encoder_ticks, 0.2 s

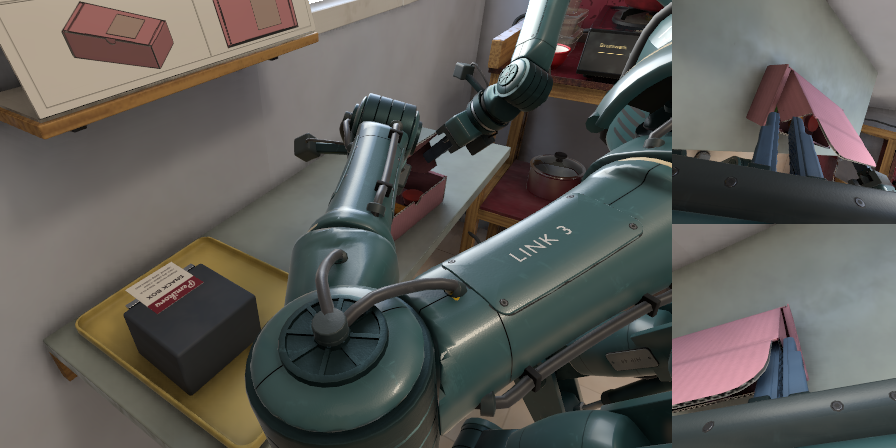R joints 119 13 -131 128 -130 67 132, 432 -62 100, 66 0 -75, -4 -100 -3, 2. L joints 64 72 -69 135 68 -53 85, 411 167 134, 46 -47 -75, 18 -78 60, 12. Torso joints 328. Base. Camera 68 621 475, 54 -61 -58, -76 -65 -2
3397,2192,558,3505,570,2808,3549,2,2771,2870,1263,3587,2826,1447,3016,12,328,0,0,2048

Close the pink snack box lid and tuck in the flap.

3396,2190,558,3505,569,2811,3552,0,2752,2903,1274,3560,2934,1523,2965,16,328,0,0,2048
